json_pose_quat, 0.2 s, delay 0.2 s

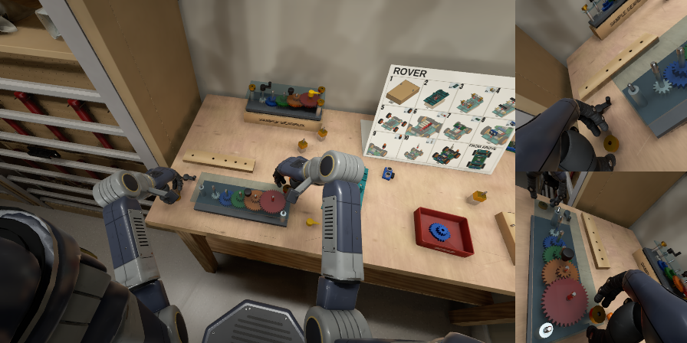R 475 7 82, 0 -1 -100, 64 77 -1, 34, tips 15 22 124, 23 71 125, 6 72 125, -10 40 66, -21 39 59. L 412 345 33, 0 0 -100, -100 1 0, 34, tips 15 -23 125, 24 -71 125, 6 -72 126, -10 -40 66, -21 -39 60. Base. Head 12 55. Camera 103 16 685, 56 12 -82, 21 -98 0
{"right": {"position": [0.475, 0.007, 0.082], "rotation": [0.002, 0.342, 0.940, -0.005], "gripper": 0.034, "thumb": [0.015, 0.022, 0.124], "index": [0.023, 0.071, 0.125], "middle": [0.006, 0.072, 0.125], "ring": [-0.010, 0.040, 0.066], "little": [-0.021, 0.039, 0.059]}, "left": {"position": [0.412, 0.345, 0.033], "rotation": [0.002, -0.705, 0.710, 0.001], "gripper": 0.034, "thumb": [0.015, -0.023, 0.125], "index": [0.024, -0.071, 0.125], "middle": [0.006, -0.072, 0.126], "ring": [-0.010, -0.040, 0.066], "little": [-0.021, -0.039, 0.060]}, "base": [0.000, 0.000, 0.000], "head": [0.209, 0.961]}

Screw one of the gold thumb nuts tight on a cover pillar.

{"right": {"rotation": [0.003, -0.062, 0.998, -0.002]}, "left": {"position": [0.412, 0.346, 0.033], "middle": [0.006, -0.071, 0.126]}, "head": [0.208, 0.959]}
